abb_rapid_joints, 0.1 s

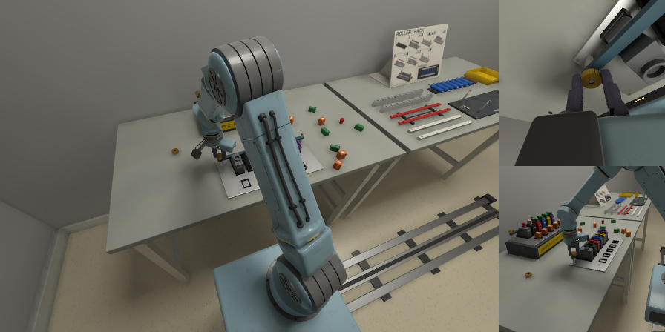R joints -14 32 -5 106 -9 50 35, 544 94 65, 0 0 -100, -65 -76 0, 26. Torso joints 453. Base. Head -20 50. Camera 12 158 616, 60 -23 -77, -35 -94 0
MoveAbsJ [-14.3,31.8,-4.6,105.6,-9.4,50.0,34.7], vmax, fine, tool0;
g_MoveTo 25.7;
Set_torso [452.6];
Set_base [0.0,0.0,0.0];
Set_head [-20.5,49.9];

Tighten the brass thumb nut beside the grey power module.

MoveAbsJ [-19.8,32.6,-13.2,105.0,-3.8,50.8,57.5], vmax, fine, tool0;
g_MoveTo 0.0;
